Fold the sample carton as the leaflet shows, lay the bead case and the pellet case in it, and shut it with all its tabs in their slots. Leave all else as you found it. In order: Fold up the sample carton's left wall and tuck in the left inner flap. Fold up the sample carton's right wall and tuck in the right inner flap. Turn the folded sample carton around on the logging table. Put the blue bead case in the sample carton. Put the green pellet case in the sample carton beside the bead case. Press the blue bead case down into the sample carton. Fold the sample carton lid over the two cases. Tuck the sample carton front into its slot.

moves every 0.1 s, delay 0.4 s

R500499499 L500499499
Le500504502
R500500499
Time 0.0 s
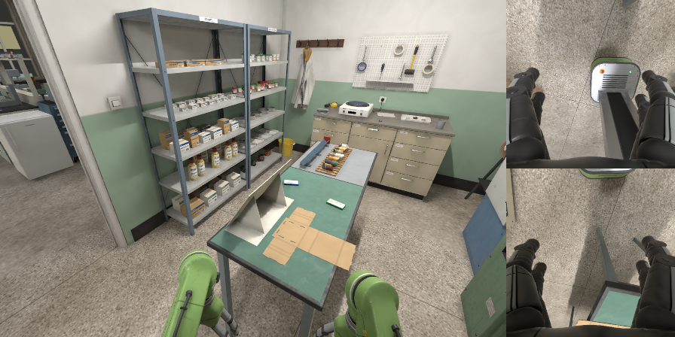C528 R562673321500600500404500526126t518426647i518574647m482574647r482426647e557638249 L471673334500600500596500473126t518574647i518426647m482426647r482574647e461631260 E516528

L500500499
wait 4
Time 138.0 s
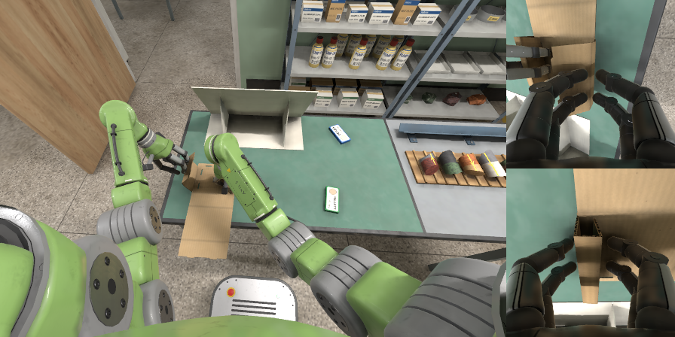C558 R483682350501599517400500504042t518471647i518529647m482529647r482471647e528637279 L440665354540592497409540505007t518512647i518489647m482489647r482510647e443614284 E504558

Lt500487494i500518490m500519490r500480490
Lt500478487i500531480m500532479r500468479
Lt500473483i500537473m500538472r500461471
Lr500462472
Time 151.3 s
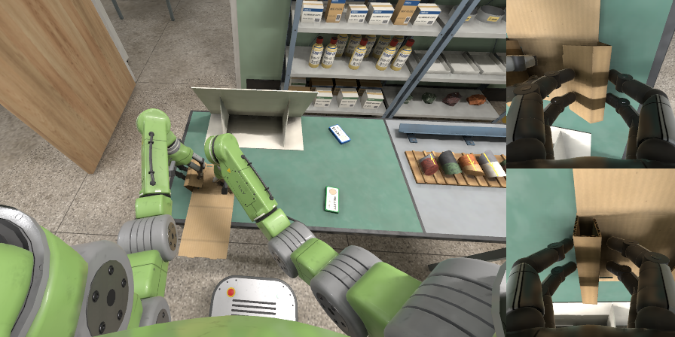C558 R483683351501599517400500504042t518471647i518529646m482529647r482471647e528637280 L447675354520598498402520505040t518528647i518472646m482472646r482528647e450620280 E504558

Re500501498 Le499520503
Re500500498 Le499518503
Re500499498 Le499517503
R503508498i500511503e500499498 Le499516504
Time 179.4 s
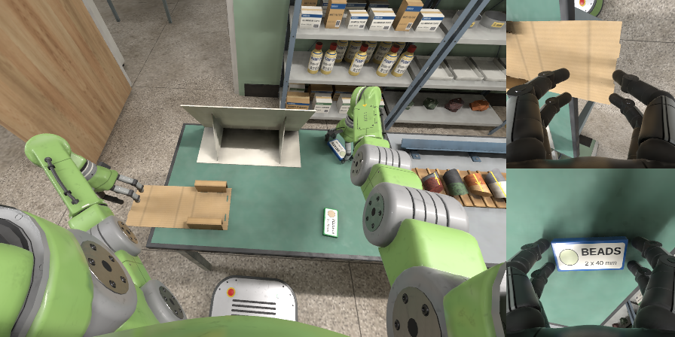C558 R591684390500600500461500592102t518441647i518559647m482559647r482441647e573606316 L400671328533594498406533503054t518535646i518465646m482465646r482535646e433613273 E504558

hold
hold
hold
hold
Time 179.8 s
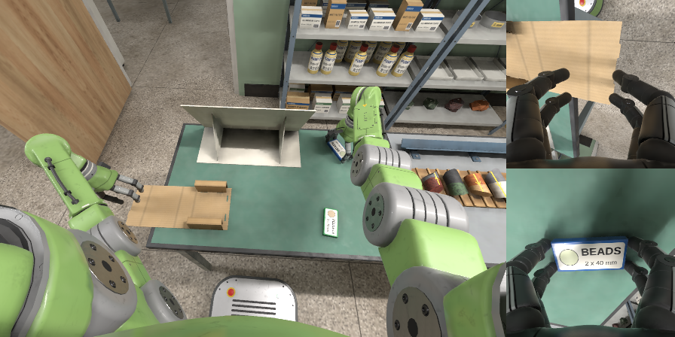C558 R591684390500600500461500592093t518444647i518553647m482554647r482445647e573606315 L400671328533594498406533503054t518535646i518465646m482465646r482535646e433613273 E504558

hold
hold
hold
R500498497
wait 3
R500495498
R500489498
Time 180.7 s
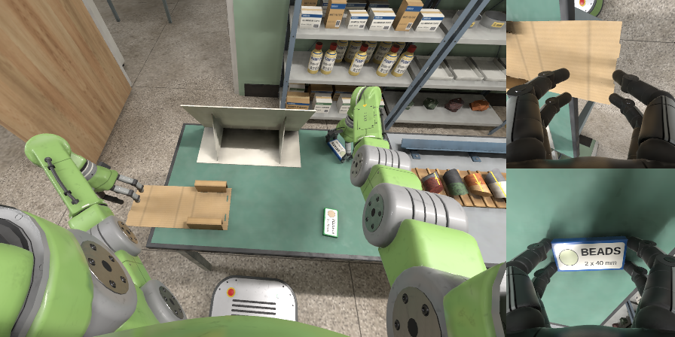C558 R591684389500600500461500592093t518444647i518553647m482554647r482445647e573607315 L400671328533594498406533503054t518535646i518465646m482465646r482535646e433613273 E504558

R499479494500498500500
R497471489500497500500
R494470481500494500500
R490473474500491500500
R488478470499490500500
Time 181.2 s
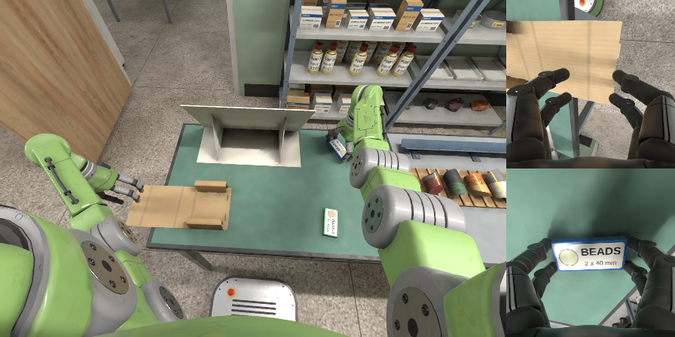C558 R591681389500600500461500592093t518444647i518553647m482554647r482445647e572610313 L400671327533594498406533503054t518535646i518465646m482465646r482535646e433613273 E504558

R486483469499491500500
R483489469499491501500
R481494469498490501500
R483496473498491500500
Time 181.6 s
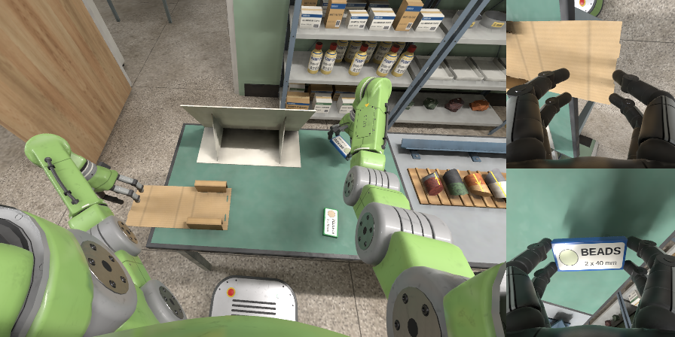C558 R588669381500600501451499587093t518444647i518553647m482554647r482445647e569622305 L400671327533594498406533503054t518535646i518465646m482465646r482535646e433613273 E504558

R486497477499493500500
R487498478499494500500
R486498474498493500500
R483497468499491500500
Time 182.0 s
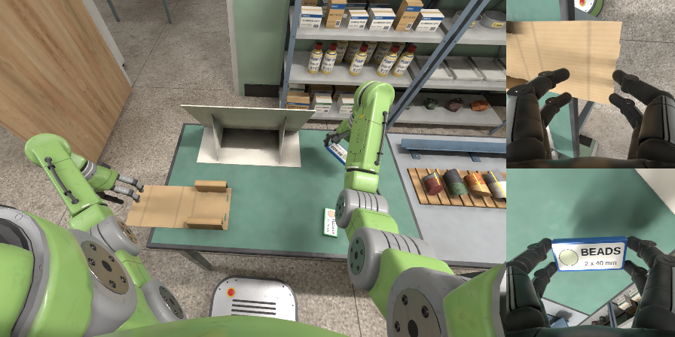C558 R581665368500600501440499580093t518444647i518553647m482554647r482445647e565629295 L400671328533594498406533503054t518535646i518465646m482465646r482535646e433613273 E504558

R479496468499490500500
R476496472499490501500
R471498479499490501500
R468500484499490500500
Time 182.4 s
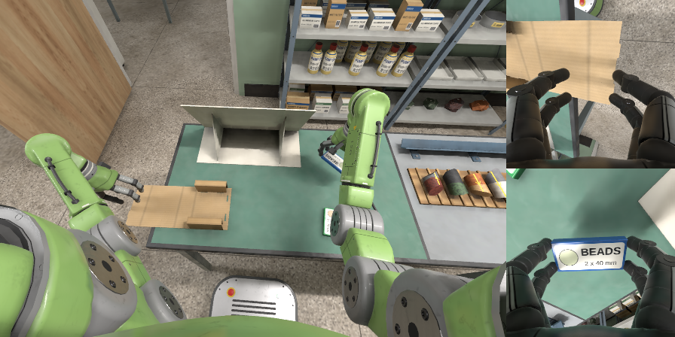C558 R575664358500600501432500573093t518444647i518553647m482554647r482445647e561630285 L400671328533594497406533503054t518535646i518465646m482465646r482535646e433613273 E504558

R466500487499490500500
R465499487499490501500
R466499487500490501500
R467498487500490500500
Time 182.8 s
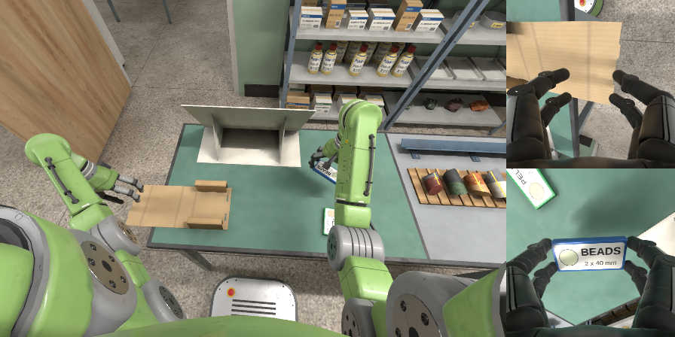C558 R564663348500600501422500562093t518444647i518553647m482554647r482445647e557628275 L400671328533594498406533503054t518535646i518465646m482465646r482535646e433613274 E504558

R466498486500490500500
R465499486500490501500
R465499486499490501500
R466498486499489501500
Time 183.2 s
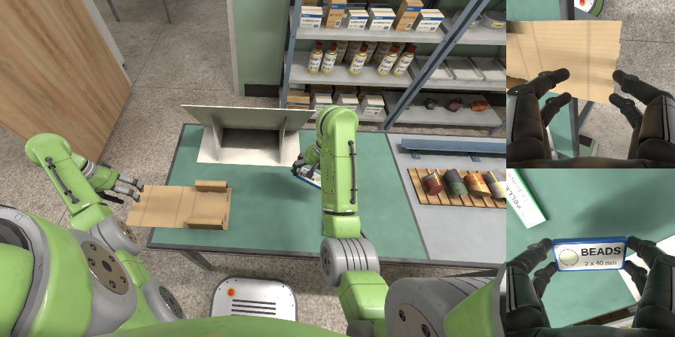C558 R549662342500600501413500550093t518444647i518553647m482554647r482445647e552628269 L400671328533594497406533503054t518535646i518465646m482465646r482535646e433613273 E504558

R466500488500490501500
R465501491500492501500
R464501495500494500500
R463501497500494500500
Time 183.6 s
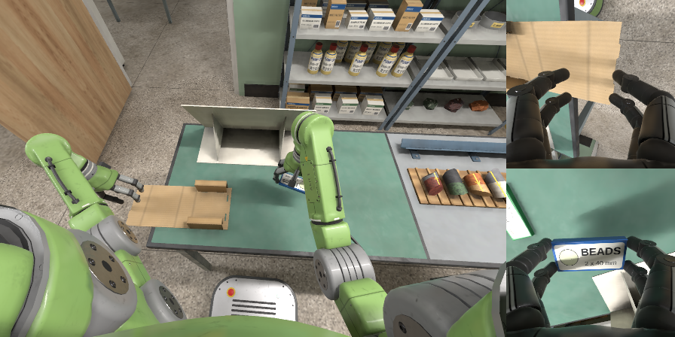C558 R534662336500600500407500536093t518444647i518553647m482554647r482445647e549627266 L400671328533594498406533503054t518535646i518465646m482465646r482535646e433613274 E504558

R462501497500494501500
R462501496500494501500
R462500496500494501500
R463499497500494501500
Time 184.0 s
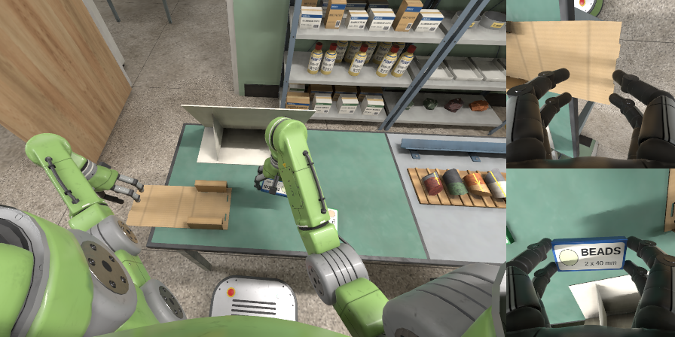C558 R518662333501600500403501525093t518444647i518553647m482553647r482445647e544628267 L400671328533594498406533503054t518535646i518465646m482465646r482535646e433613274 E504558

R463499497500494501500
R463500496500494501500
R463501497501494501500
R464502498501494501500
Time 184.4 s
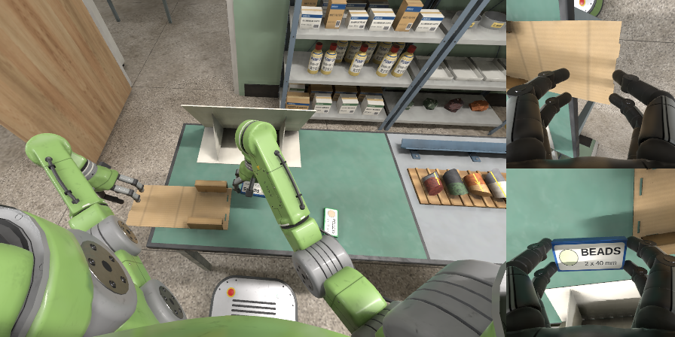C558 R501663332501600500401501516093t518444647i518553647m482553647r482445647e537628271 L400671328533594498406533503054t518535646i518465646m482465646r482535646e433613273 E504558

R464504499500496501500
R464505499500498501500
R464505500
R465505500501499501500
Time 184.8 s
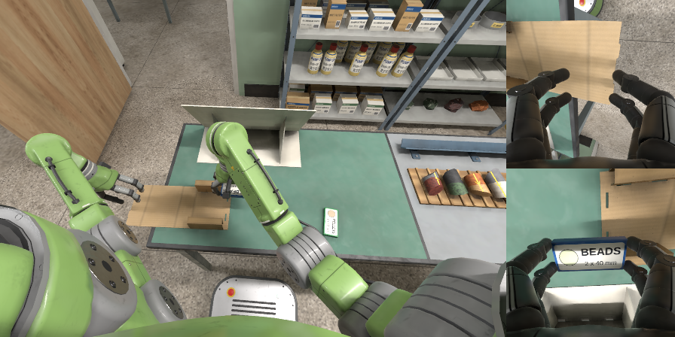C558 R485664331501600500400501507093t518444647i518553647m482553647r482445647e529628275 L400671328533594498406533503054t518535646i518465646m482465646r482535646e433613273 E504558

R477502499
R492500498
R501499499
hold
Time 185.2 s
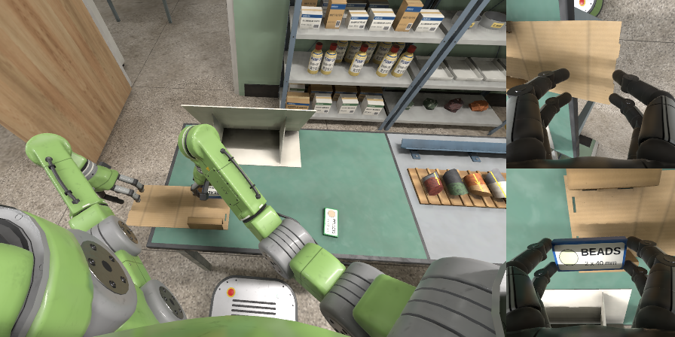C558 R469666331501600499400501504093t518444647i518553647m482553647r482445647e519627279 L401671328533594498406533503054t518535646i518465646m482465646r482535646e433613273 E504558

hold
hold
hold
R501500500
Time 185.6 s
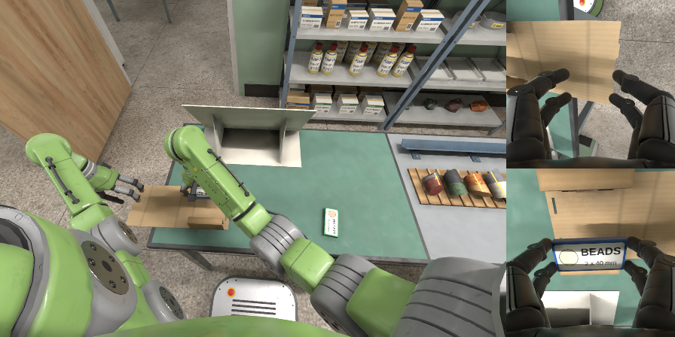C558 R465667331500600500400500503093t518444647i518553647m482553647r482445647e518627279 L401671328533594498406533503054t518535646i518465646m482465646r482535646e434613273 E504558

R502500500
hold
hold
hold
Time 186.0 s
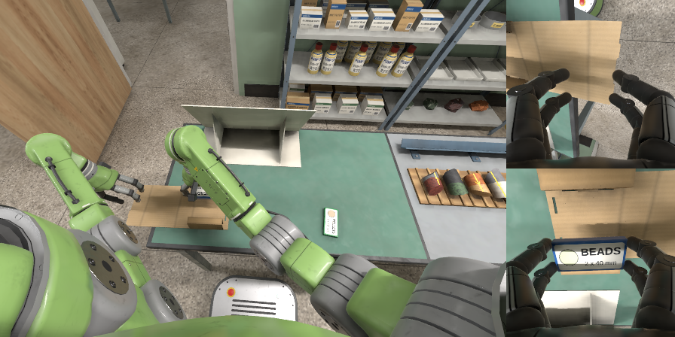C558 R464667331500600500400500503093t518444647i518553647m482553647r482445647e518627279 L401671328533594498406533503054t518535646i518465646m482465646r482535646e433613273 E504558

R501506498500501500500
R501513498500502500500
R501517498500502500500
R501519499
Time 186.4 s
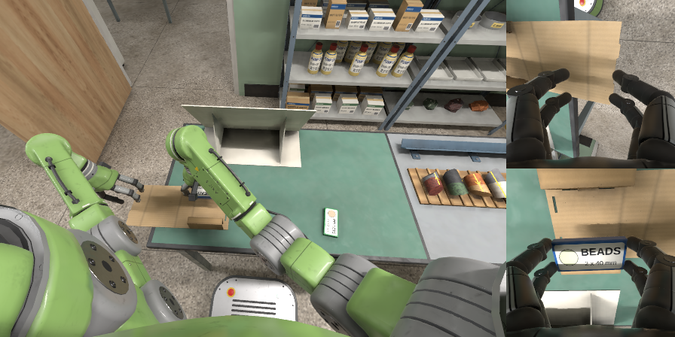C558 R465667331500600500400500503093t518444647i518553647m482553647r482445647e518627279 L401671328533594498406533503054t518535646i518465646m482465646r482535646e433613273 E504558

R501519500
R501517500
R501513499
R501510499
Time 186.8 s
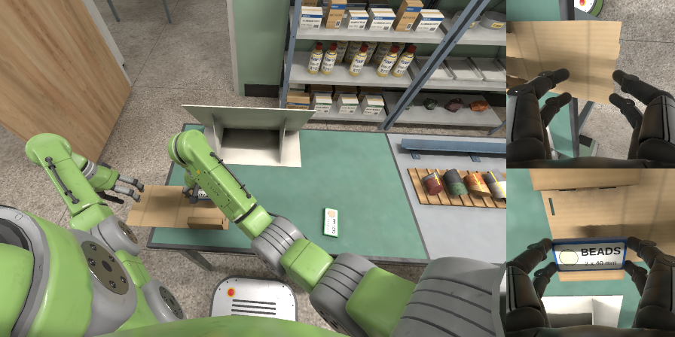C558 R465673331500600500400500506093t518444647i518553647m482553647r482445647e519630279 L401671328533594498406533503054t518535646i518465646m482465646r482535646e433613273 E504558

R500505499
hold
hold
hold
